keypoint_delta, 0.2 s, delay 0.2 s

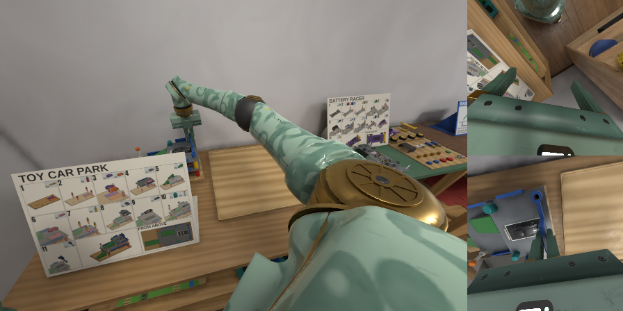R -185 366 572, 2 100 3, 96 -2 29, 7. L -320 280 -24, 1 100 0, -58 1 -81, 110. Base. Head -54 39. Camera 543, 0 62 78, 100 0 0

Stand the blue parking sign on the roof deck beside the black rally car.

R500505500506500502492500498 L500500500 B500500500
